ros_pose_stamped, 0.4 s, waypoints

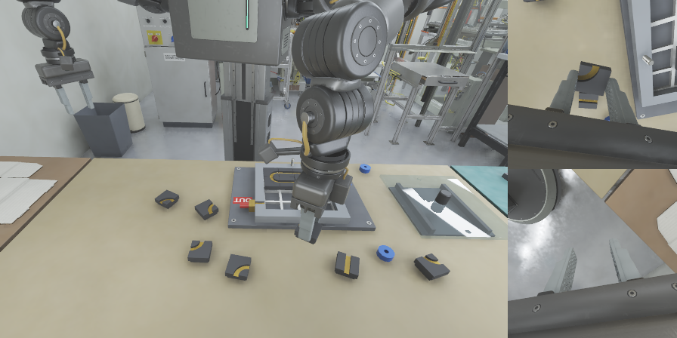R 406 -340 993, 0 0 -100, 94 -33 0, 45. L 604 343 936, 1 1 -100, -97 24 -1, 38. Base. Camera 924 325 1265, -79 -22 -57, -28 96 2
right_pose: {position: {x: 0.4059, y: -0.3404, z: 0.9933}, orientation: {x: -0.816, y: -0.578, z: 0.000, w: 0.000}}
right_gripper: {position: 0.0451}
left_pose: {position: {x: 0.6037, y: 0.3425, z: 0.9357}, orientation: {x: -0.618, y: 0.786, z: 0.000, w: 0.006}}
left_gripper: {position: 0.0381}
base: {forward: 0.0000, left: 0.0000, turn_left: 0.000}

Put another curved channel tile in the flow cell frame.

right_pose: {position: {x: 0.4052, y: -0.3397, z: 0.9939}, orientation: {x: -0.816, y: -0.578, z: 0.001, w: 0.000}}
left_pose: {position: {x: 0.4545, y: 0.3619, z: 0.9451}, orientation: {x: -0.777, y: 0.629, z: 0.000, w: 0.001}}
left_gripper: {position: 0.0270}
base: {forward: 0.0001, left: 0.0000, turn_left: -0.001}
